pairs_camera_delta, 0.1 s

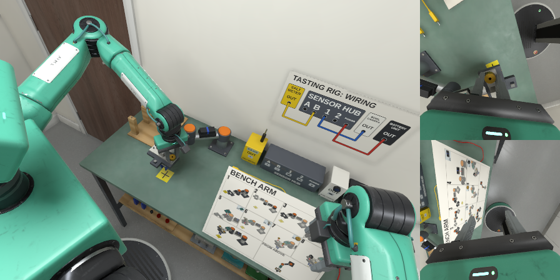R 236 246 500, -11 65 75, -13 74 -66, 70. L -147 64 854, -9 65 76, -88 30 -36, 25. Base. Camera 880, 10 -65 -76

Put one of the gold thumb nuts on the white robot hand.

R: position x=+0 y=+0 z=+0 | L: position x=+0 y=+2 z=+2 grip=-10 | base forward=+0 left=+0 turn_left=+0.0
